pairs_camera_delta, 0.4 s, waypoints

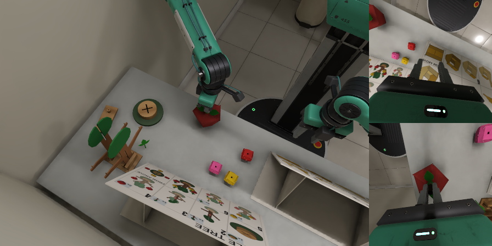R 83 -56 906, 0 46 89, -39 82 -42, 12. L 344 37 731, -9 43 90, 95 30 -4, 42. Base. Camera 888, 1 -45 -89

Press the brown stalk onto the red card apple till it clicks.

R: position x=+0 y=+5 z=+11 rotation rx=+0.6 ry=-0.4 rz=+0.2 grip=-12 | L: position x=+0 y=+0 z=+1 rotation rx=-0.2 ry=+0.7 rz=-0.3 | base forward=+0 left=+0 turn_left=+0.0
